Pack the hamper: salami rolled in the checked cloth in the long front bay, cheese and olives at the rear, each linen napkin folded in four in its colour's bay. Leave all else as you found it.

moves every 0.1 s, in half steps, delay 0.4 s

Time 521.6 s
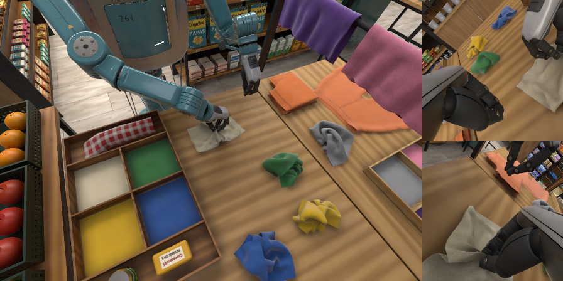C557 R510648356500600500591500542000t513535624i519549625m504550625e424583363 L539632387500600500458500591000t515455623i521448625m504452624e524621471

hold
R500496500
R500490500
R500484500
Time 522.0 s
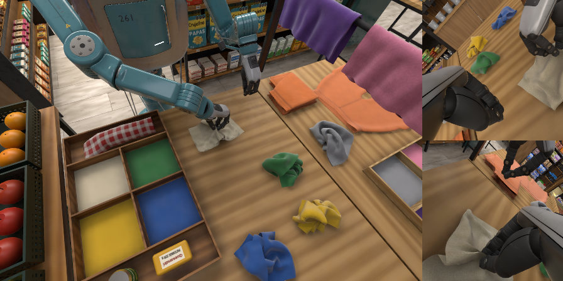C557 R511647356500600500591500542000t513535624i519549625m504550625e424582362 L539632387500600500458500591000t515455623i521448625m504452624e524621471

R500480500
R500478500
R500476500
R500478500
R500478500
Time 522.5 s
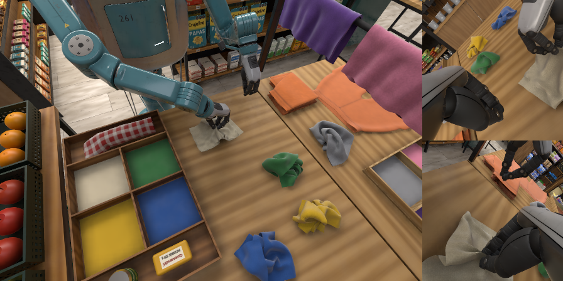C557 R510644356500600500591500542000t513535624i519549625m504550625e423581361 L539632387500600500458500591000t515455623i521448625m504452624e524621471

R500478500
R502478499
R503482501
R501488502
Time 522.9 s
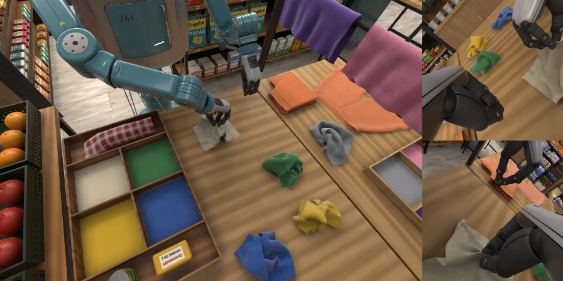C557 R510639356500600500591500542000t513535624i519549625m504550625e422579359 L539632387500600500458500591000t515455623i521448625m504452624e524621471

R500494500
hold
hold
hold
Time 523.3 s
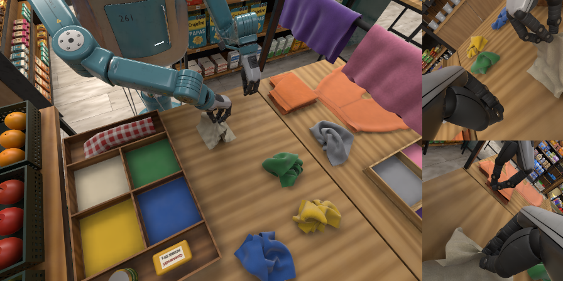C557 R511635356500600500591500542000t513535624i519549625m504550625e421577358 L539632387500600500458500591000t515455623i521448625m504452624e524621471

R498494501498502501500
R499488503498504501500e493486490
R499480503500506500500e491482487
R497476504500508500500
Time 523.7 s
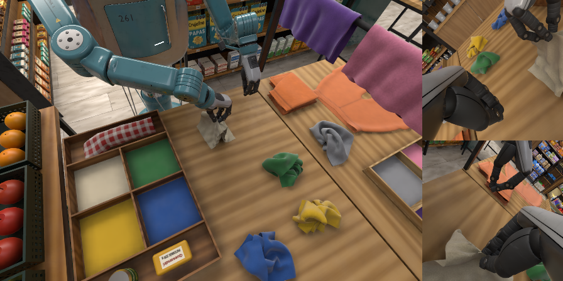C557 R511635356500600500591500542000t513535624i519549625m504550625e421577358 L539632387500600500458500591000t515455623i521448625m504452624e524621471

R497472504500510500500
R498472505500510500500
R498472505500508500500
R497472506500508500500
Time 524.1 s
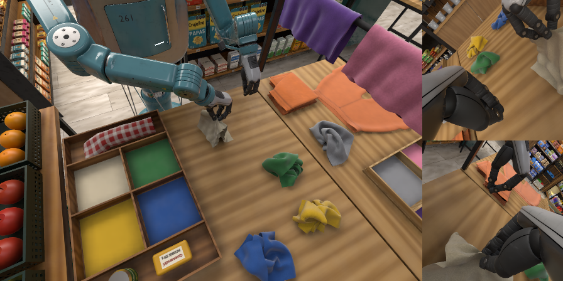C557 R511632356499600500592501538000t513535624i519549625m504550625e420574356 L539632387500600500458500591000t515455623i521448625m504452624e524621471

R497472504500510500500
R497474504500510500500
R498478505500506500500
R499484503500504500500
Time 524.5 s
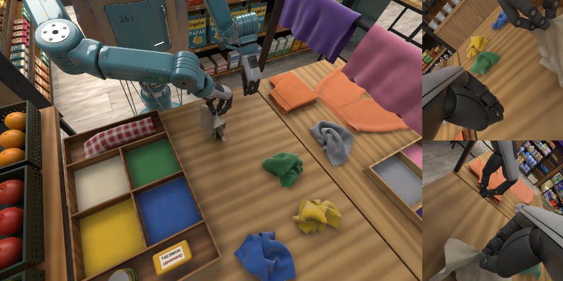C557 R510626357499600500594501533000t513535624i519549625m504550625e418571354 L539632387500600500458500591000t515455623i521448625m504452624e524621470

R500492500
hold
hold
hold
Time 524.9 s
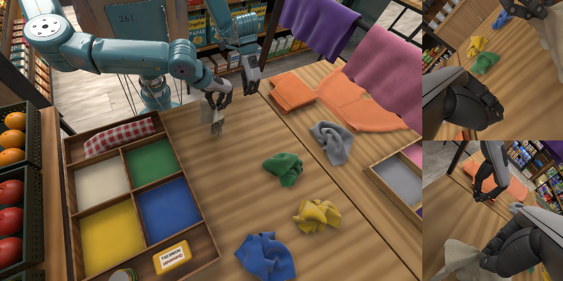C557 R510620358499600499596501526000t513535624i519549625m504550625e416568352 L539632387500600500458500591000t515455623i521448625m504452624e524621471

hold
hold
hold
hold
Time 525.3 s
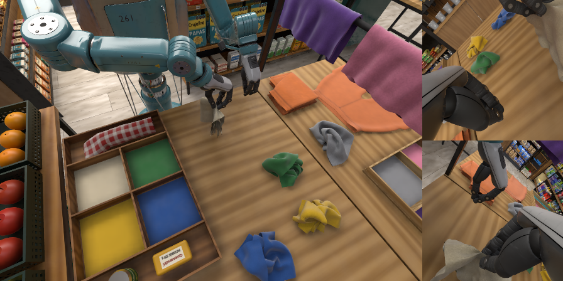C557 R509620358499600499597501526000t513535624i519549625m504550625e416567352 L539632387500600500458500591000t515455623i521448625m504452624e524621471

R492492493501506497500
R481482485501514497500
R470472473501522497500
R462468466500526496500e450472474
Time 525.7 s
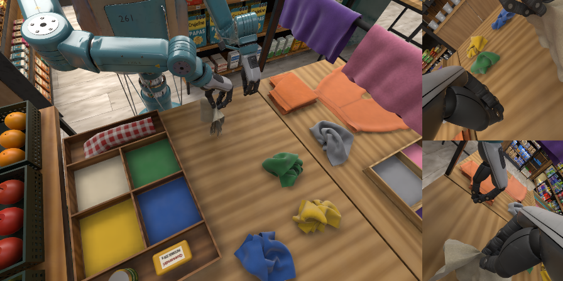C557 R509620358499600499597501526000t513535624i519549625m504550625e416567352 L539632387500600500458500591000t515455623i521448625m504452624e524621470

R458468463500528496500e444472475
R457472461502528495500e446478479
R459480460503526496500
R459486460501526497500
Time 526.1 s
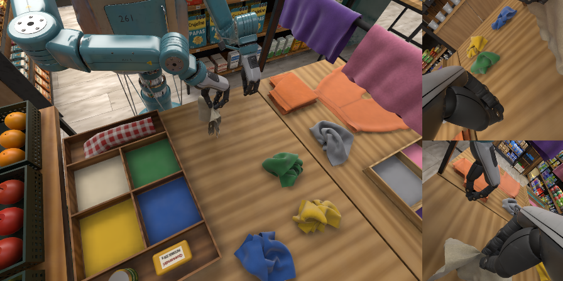C557 R505615354502600500599499514000t513535624i519549625m504550625e407564347 L539632387500600500458500591000t515455623i521448625m504452624e524621471

R459494460501524497500
R458498459499522498500
R457498457499522498500
R457498457499520498500
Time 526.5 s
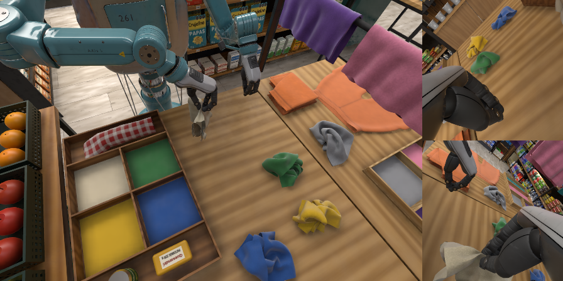C557 R497610347505600500600495496000t513535624i519549625m504550625e399561344 L539632387500600500458500591000t515455623i521448625m504452624e524621471

R457498457499520498500
R457498457499522498500
R456498455498522496500e456494498
R456500455496520497500
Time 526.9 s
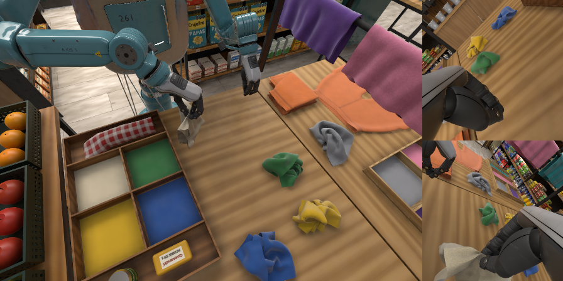C557 R487609337507600499597493477000t513535624i519549625m504550625e386560341 L539632387500600500458500591000t515455623i521448625m504452624e524621471

R456500455497520499500
R456500455499520498500
R456498455499522498500
R457500452499522498500
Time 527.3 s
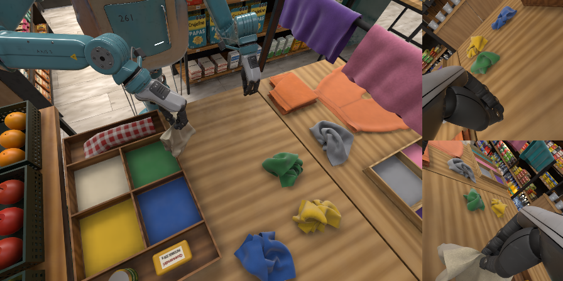C557 R479609328508600497593491464000t513535624i519549625m504550625e379560341 L539632387500600500458500591000t515455623i521448625m504452624e524621471

R457500452499520498500
R457500452499520498500
R458500454499522498500e473496505
R458500454499522498500e475494504
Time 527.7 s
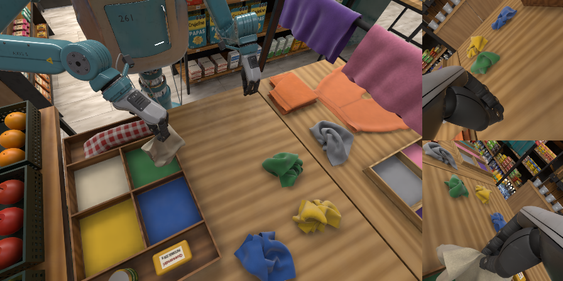C557 R468609317509599494585489448000t513535624i519549625m504550625e370560342 L539632387500600500458500591000t515455623i521448625m504452624e524621471

R458498454498520496500
R460500453496518497500
R460502453497518499500
R461502455497518499500
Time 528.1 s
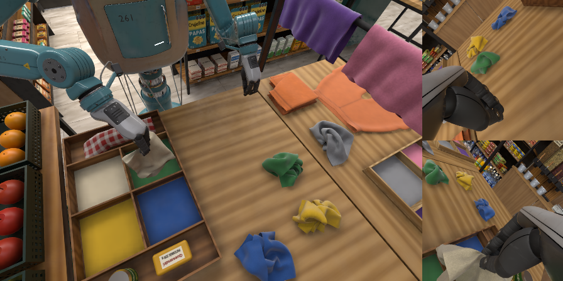C557 R460609308510599492577488437000t513535624i519549625m504550625e365560342 L539632387500600500458500591000t515455623i521448625m504452624e524621471

R460504453497516499500
R460506453496516497500
R462506452496516497500
R462506452497516499500
